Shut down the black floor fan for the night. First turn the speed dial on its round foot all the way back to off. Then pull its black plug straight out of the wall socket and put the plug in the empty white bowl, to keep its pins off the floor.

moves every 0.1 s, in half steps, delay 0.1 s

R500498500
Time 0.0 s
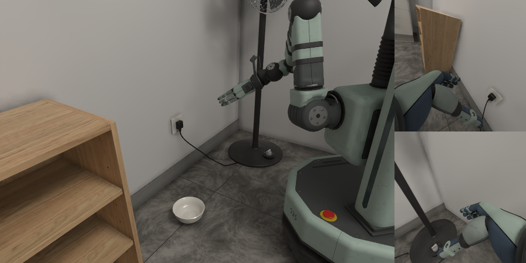C527 R649641572417554512518506598081t513490603i518589604m503589605r489590602e720558522 L529596517447550568569479569081t513510603i518411604m503411605r489410602e580518465

hold
L499498498
hold
hold
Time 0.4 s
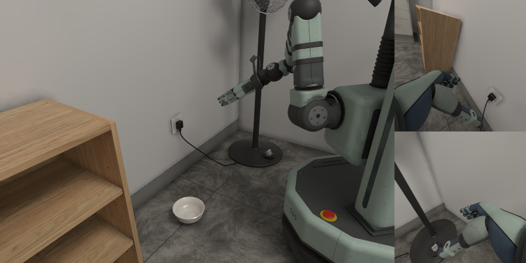C527 R649641572417554512518506598081t513490603i518589604m503589605r489590602e720558522 L529595517447550568569479569081t513510603i518411604m503411605r489410602e580518465

hold
hold
hold
hold
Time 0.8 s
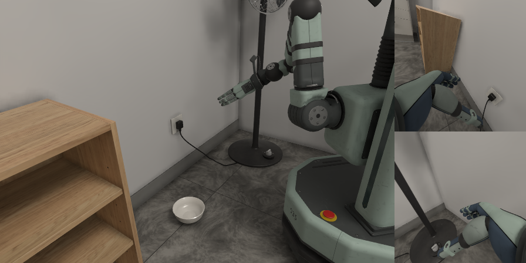C527 R649641572417554512518506598081t513490603i518589604m503589605r489590602e720558522 L529595517447550568569479569081t513510603i518411604m503411605r489410602e580518465

hold
hold
hold
hold
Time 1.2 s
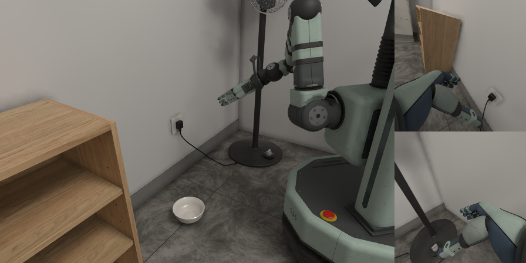C527 R649641572417554512518506598081t513490603i518589604m503589605r489590602e720558522 L529595517447550568569479569081t513510603i518411604m503411605r489410602e580518465

hold
hold
hold
hold
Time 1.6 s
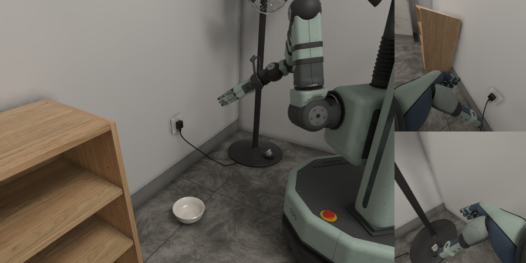C527 R649641572417554512518506598081t513490603i518589604m503589605r489590602e720558522 L529595517447550568569479569081t513510603i518411604m503411605r489410602e580518465

hold
hold
hold
hold
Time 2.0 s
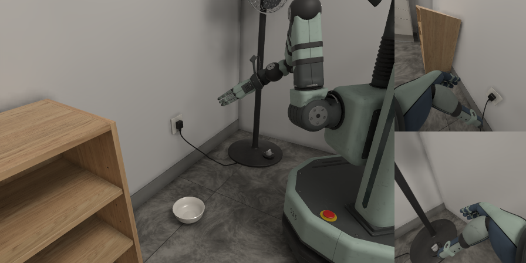C527 R649641572417554512518506598081t513490603i518589604m503589605r489590602e720558522 L529595517447550568569479569081t513510603i518411604m503411605r489410602e580518465

hold
hold
hold
hold
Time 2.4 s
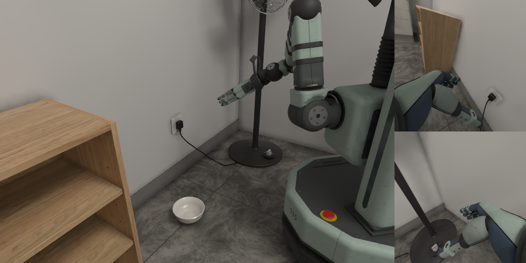C527 R649641572417554512518506598081t513490603i518589604m503589605r489590602e720558522 L529595517447550568569479569081t513510603i518411604m503411605r489410602e580518465

hold
hold
hold
hold
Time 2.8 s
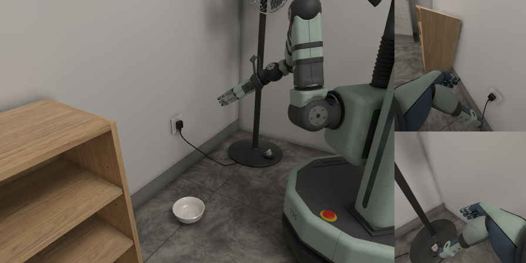C527 R649641572417554512518506598081t513490603i518589604m503589605r489590602e720558522 L529595517447550568569479569081t513510603i518411604m503411605r489410602e580518465

hold
hold
hold
hold
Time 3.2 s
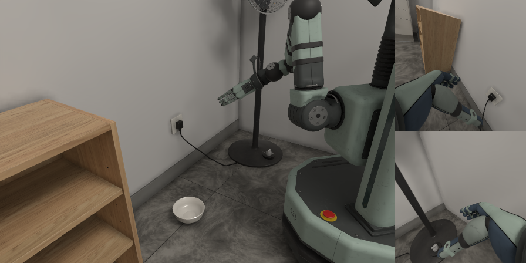C527 R649641572417554512518506598081t513490603i518589604m503589605r489590602e720558522 L529595517447550568569479569081t513510603i518411604m503411605r489410602e580518465

hold
hold
hold
hold
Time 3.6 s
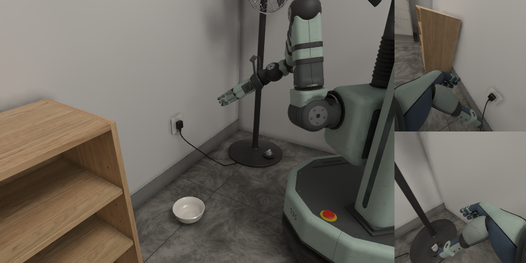C527 R649641572417554512518506598081t513490603i518589604m503589605r489590602e720558522 L529595517447550568569479569081t513510603i518411604m503411605r489410602e580518465

hold
hold
hold
hold
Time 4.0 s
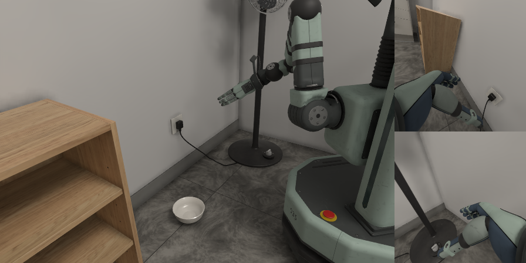C527 R649641572417554512518506598081t513490603i518589604m503589605r489590602e720558522 L529595517447550568569479569081t513510603i518411604m503411605r489410602e580518465

hold
hold
hold
hold
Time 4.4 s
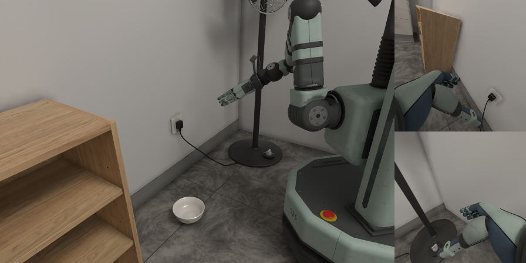C527 R649641572417554512518506598081t513490603i518589604m503589605r489590602e720558522 L529595517447550568569479569081t513510603i518411604m503411605r489410602e580518465

hold
hold
R499500498 L502502499
R499510498e498512501 L502510499e499512503
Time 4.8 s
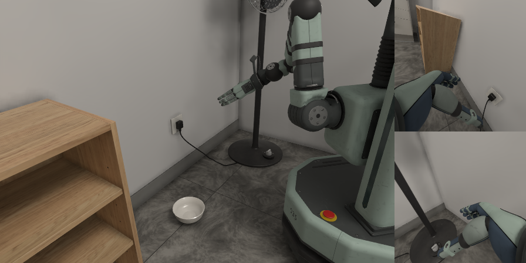C527 R649641572417554512518506598081t513490603i518589604m503589605r489590602e720558522 L529596517447550568569479569081t513510603i518411604m503411605r489410602e580518466

R499526498e500528500 L499526498e500528500
R502540499e500542500 L499540498e498542501
R502550499e499552503 L500550500e501546509
R500552500e499554506 L500554500e500548512
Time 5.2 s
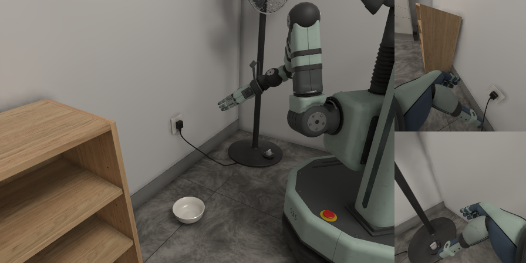C527 R649649571417554512518506598081t513490603i518589604m503589605r489590602e720566523 L529604517447550568569479569081t513510603i518411604m503411605r489410602e580525466

R500548500e498550504 L499550498e500546507
R500542500e498546501 L499544498e499544503
R500540500e500544500 L499540498e500542500
R500540500e500542500 L500540500e500542500
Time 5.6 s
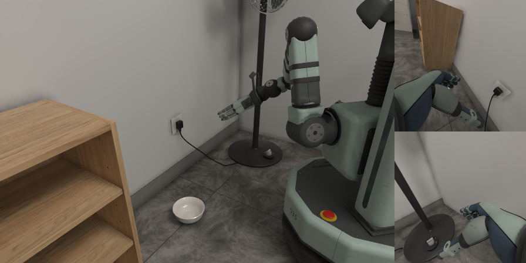C527 R649659572417554512518506598081t513490603i518589604m503589605r489590602e720576523 L529614517447550568569479569081t513510603i518411604m503411605r489410602e580535467

R499540498e500542500 L502540499e500542500
R499532498e501536497 L502532499e500540493
R500518500e501522494 L499518498e500528488
hold
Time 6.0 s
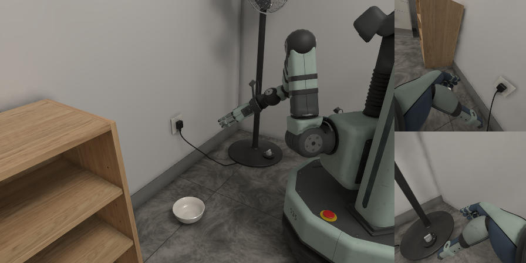C527 R649666572417554512518506598081t513490603i518589604m503589605r489590602e720583522 L529620517447550568569479569081t513510603i518411604m503411605r489410602e580543465

hold
hold
hold
hold
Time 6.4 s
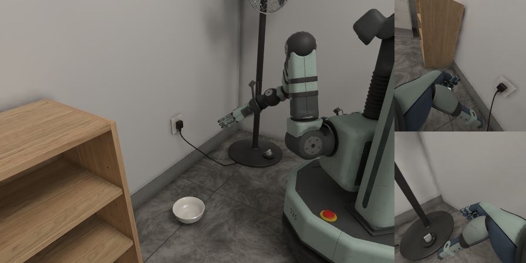C527 R649666572417554512518506598081t513490603i518589604m503589605r489590602e720583522 L529620517447550568569479569081t513510603i518411604m503411605r489410602e580543465

hold
hold
hold
hold
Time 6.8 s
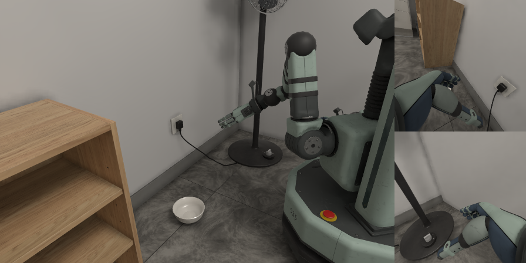C527 R649666572417554512518506598081t513490603i518589604m503589605r489590602e720584522 L529620517447550568569479569081t513510603i518411604m503411605r489410602e580543465

hold
hold
hold
hold
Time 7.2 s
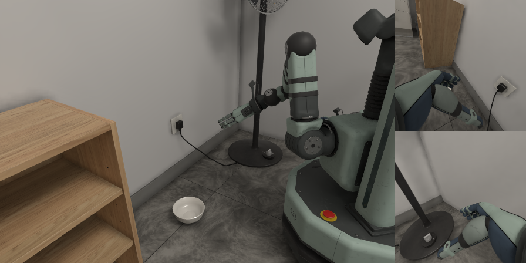C527 R649666572417554512518506598081t513490603i518589604m503589605r489590602e720584522 L529620517447550568569479569081t513510603i518411604m503411605r489410602e580543465

hold
R485502502500500493500t500502501i500498501m500497500r500497500
R466506510498502485500t500506501i500494501m500494500r500494500
R438514518496502474500t500509501i500491501m500491500r500491500
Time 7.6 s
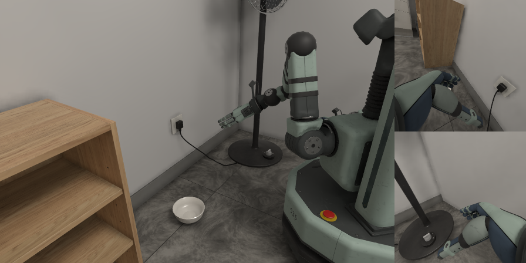C527 R646667573420558511518506598081t513492604i518586605m503587605r490587602e715581523 L529620517447550568569479569081t513510603i518411604m503411605r489410602e580543465

R416524525495502463500t500510500i500490500m500489500r500490500
R399534528494504454500t500511500i500490500m500489500r500489500
R394546531494506449500t500503500i499500500m500499500r500494500
R399560531495506447500t500512500i500493500m500496500r500494500
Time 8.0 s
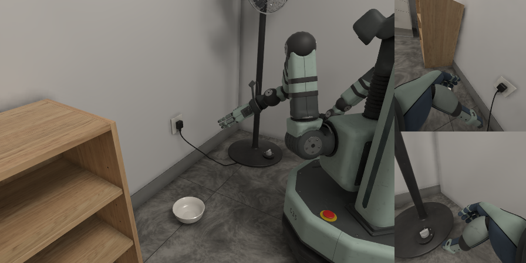C527 R627674579441580510522504598059t513504604i517575606m503575605r490575602e683578526 L529621517447550568569479569081t513510603i518411604m503411605r489410602e580543465

R407572526496506448500t500502500i500499500m500498500r500499500
R423580520494504454500t500503500i500497500m500495500r500497500e382598497
R443580515494504461500t500503500i500498500m500499500e421614503
R468566509497504476500t501519498i500490500m500495500e458598505
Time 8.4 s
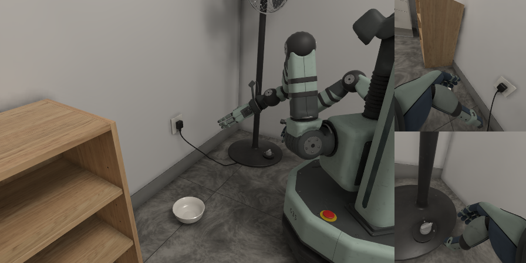C527 R612691584471595507525501597052t513508605i517573606m503573605r490572602e658597525 L529621517447550568569479569081t513510603i518411604m503411605r489410602e580543465

R485544502t499500500i501500500m500499500e484564505
R497522502t500499500i500499500m500498500e498530504
Rt500490501i500503500e501510502
Rt500495500
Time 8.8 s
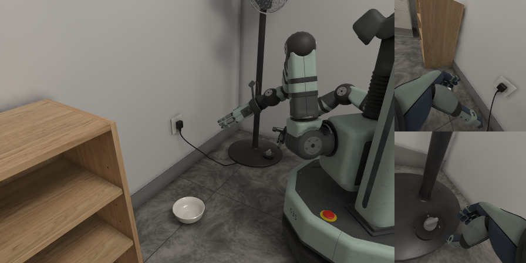C527 R610697584475597507526500597046t513511605i518570606m503571605r490571602e656605526 L529621517447550568569479569081t513510603i518411604m503411605r489410602e580543465

hold
hold
Rt500499500
hold
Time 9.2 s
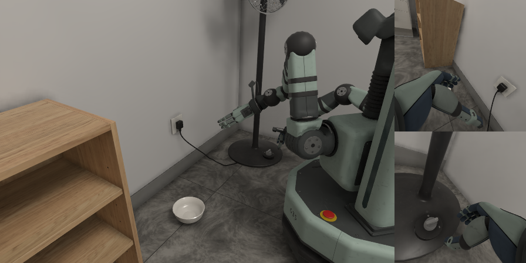C527 R610697584475597507526500597049t513508605i518570606m503570605r490571602e656605526 L529621516447550568569479569081t513510603i518411604m503411605r489410602e580543466

hold
hold
hold
hold
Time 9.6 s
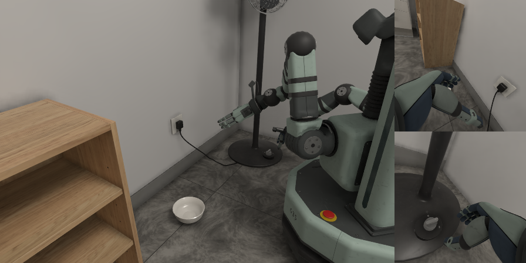C527 R610697584475597507526500597050t512508605i518570606m503570605r490571602e656605526 L529621517447550568569479569081t513510603i518411604m503411605r489410602e580543466

hold
hold
hold
hold
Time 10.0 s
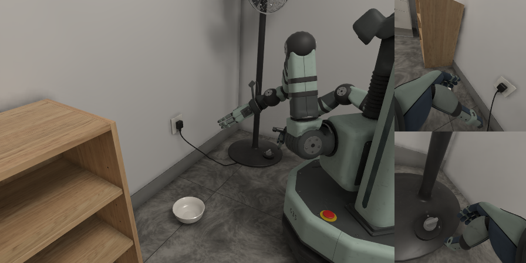C527 R610697584475597507526500597050t512508605i518570606m503570605r490571602e656605526 L529621517447550568569479569081t513510603i518411604m503411605r489410602e580543466

hold
hold
hold
hold
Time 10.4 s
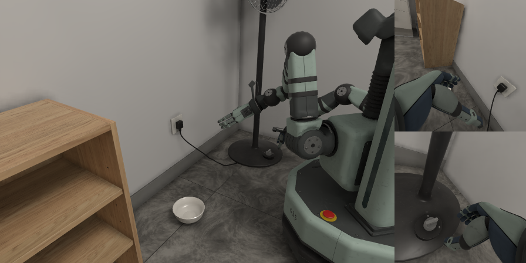C527 R610697584475597507526500597050t512508605i518570606m503570605r490571602e656605526 L529621517447550568569479569081t513510603i518411604m503411605r489410602e580543466

hold
hold
hold
hold
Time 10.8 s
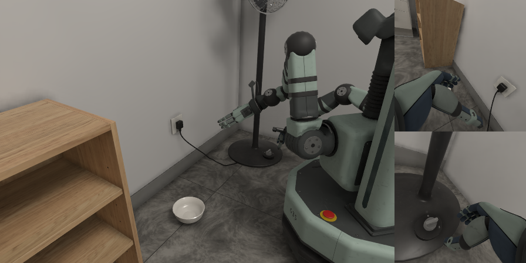C527 R610697584475597507526500597050t512508605i518570606m503570605r490571602e656605526 L529621517447550568569479569081t513510603i518411604m503411605r489410602e580543466

hold
hold
hold
hold
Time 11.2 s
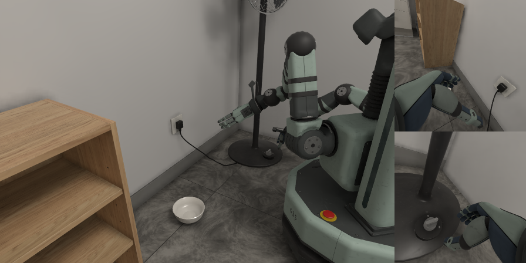C527 R610697584475597507526500597050t512508605i518570606m503570605r490571602e656605526 L529621517447550568569479569081t513510603i518411604m503411605r489410602e580543466

hold
hold
hold
hold
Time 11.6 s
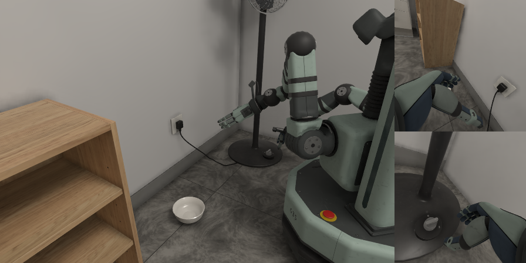C527 R610697584475597507526500597050t512508605i518570606m503570605r490571602e656605526 L529621517447550568569479569081t513510603i518411604m503411605r489410602e580543466

hold
hold
hold
hold
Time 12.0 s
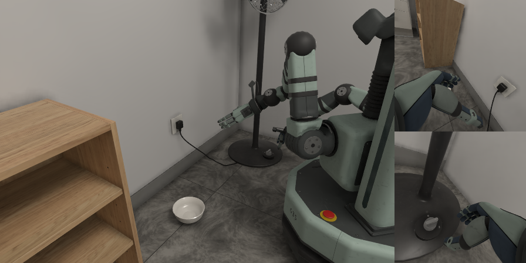C527 R610697584475597507526500597050t512508605i518570606m503570605r490571602e656605526 L529621517447550568569479569081t513510603i518411604m503411605r489410602e580543466

hold
hold
hold
hold
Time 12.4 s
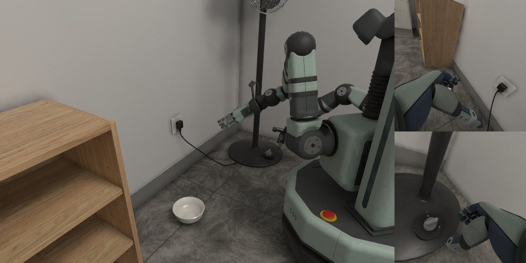C527 R610697584475597507526500597050t512508605i518570606m503570605r490571602e656605526 L529621517447550568569479569081t513510603i518411604m503411605r489410602e580543466

hold
hold
hold
hold
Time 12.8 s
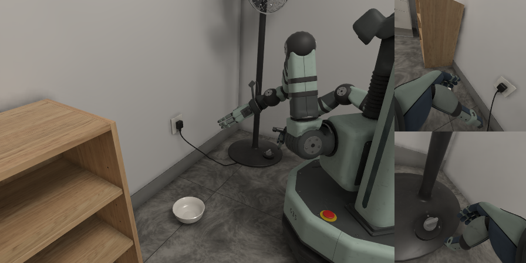C527 R610697584475597507526500597050t512508605i518570606m503570605r490571602e656605526 L529621517447550568569479569081t513510603i518411604m503411605r489410602e580543466

hold
hold
hold
hold
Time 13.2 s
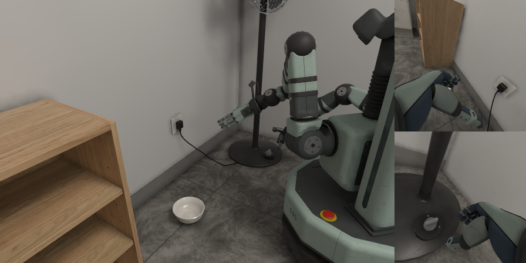C527 R610697584475597507526500597050t512508605i518570606m503570605r490571602e656605526 L529621517447550568569479569081t513510603i518411604m503411605r489410602e580543466

hold
hold
hold
hold
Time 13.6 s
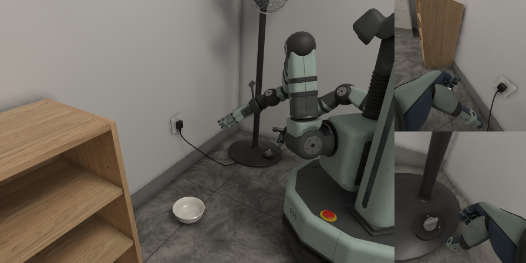C527 R610697584475597507526500597050t512508605i518570606m503570605r490571602e656605526 L529621517447550568569479569081t513510603i518411604m503411605r489410602e580543466

hold
hold
hold
hold
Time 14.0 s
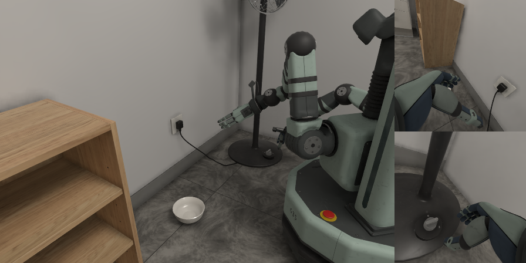C527 R610697584475597507526500597050t512508605i518570606m503570605r490571602e656605526 L529621517447550568569479569081t513510603i518411604m503411605r489410602e580543466

hold
hold
hold
hold
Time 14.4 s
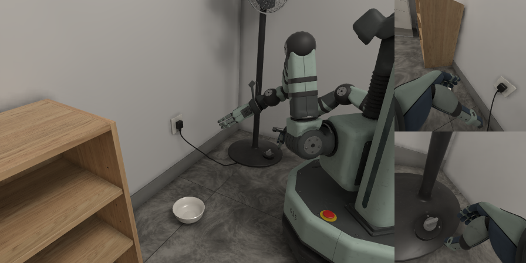C527 R610697584475597507526500597050t512508605i518570606m503570605r490571602e656605526 L529621517447550568569479569081t513510603i518411604m503411605r489410602e580543466

hold
hold
hold
hold
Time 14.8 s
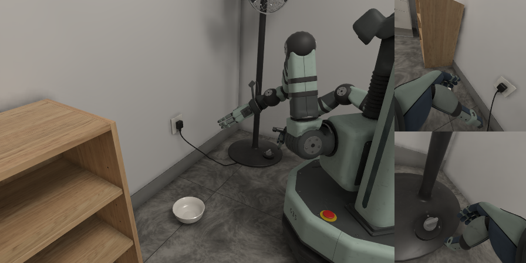C527 R610697584475597507526500597050t512508605i518570606m503570605r490571602e656605526 L529621517447550568569479569081t513510603i518411604m503411605r489410602e580543466

hold
hold
hold
hold
